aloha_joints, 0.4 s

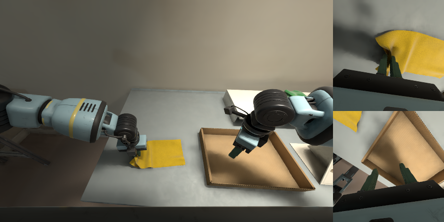R joints 111 62 -96 130 87 -86 18, 372 -259 163, 0 0 -100, 76 -64 0, 60. L joints 114 31 -121 113 -100 63 -92, 406 138 41, 1 0 -100, 8 -100 0, 10. Torso joints 456. Base. Head 0 46. Camera 164 0 574, 70 0 -72, 0 -100 0
[1.982, 0.543, -2.104, 1.974, -1.743, 1.094, -1.602, 0.09, 1.943, 1.082, -1.669, 2.264, 1.525, -1.502, 0.313, 0.55, 0.456, 0.000, 0.000, 0.000, -0.001, 0.798]

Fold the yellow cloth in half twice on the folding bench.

[2.024, 0.550, -2.073, 2.000, -1.694, 1.133, -1.605, 0.05, 1.942, 1.081, -1.669, 2.263, 1.525, -1.502, 0.313, 0.55, 0.456, 0.000, 0.000, 0.000, -0.001, 0.798]
